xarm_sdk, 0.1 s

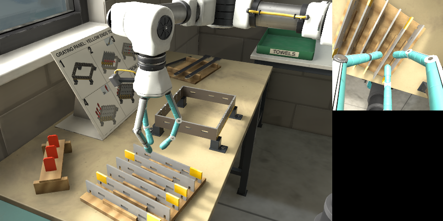R 467 121 115, -1 0 -100, -12 -99 0, 26, tips 0 -19 199, 17 10 200, -17 10 200. Base. Camera 160 676 569, 39 -78 -49, -90 -45 0
arm.set_servo_cartesian([467.0, 121.0, 115.0, 180.0, 0.4, -6.8])
arm.set_gripper_position(125)
arm.move_thumb(0.0, -19.4, 199.4)
arm.move_index(16.5, 9.6, 199.6)
arm.move_middle(-16.6, 9.6, 199.6)
base.move(0.0, 0.0, 0.0)

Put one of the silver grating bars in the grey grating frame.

arm.set_servo_cartesian([473.7, 178.5, 102.4, 180.0, -0.3, -6.8])
arm.set_gripper_position(96)
arm.move_thumb(0.0, -16.2, 198.8)
arm.move_index(12.7, 7.4, 198.9)
arm.move_middle(-12.7, 7.4, 198.9)
